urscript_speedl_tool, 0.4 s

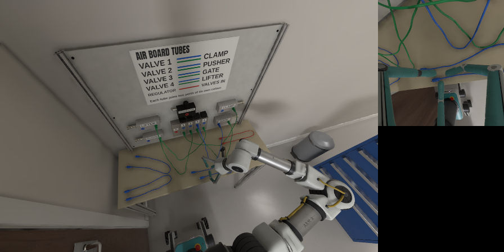R 109 814 283, -34 92 21, 78 40 -48, 23, tips 0 -18 168, 16 9 168, -15 9 168. Base. Head -16 53. Camera 864, 0 80 59, 100 0 0

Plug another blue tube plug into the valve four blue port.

speedl(in_tool([-0.053, -0.066, 0.031, 0.27, -0.32, -0.58]), a=5)
rq_move(221)
set_thumb([0.000, 0.000, 0.000])
set_index([0.000, 0.000, 0.000])
set_middle([0.000, 0.000, 0.000])
set_base([0.000, 0.000, 0.000])
set_head([0.00, 0.00])
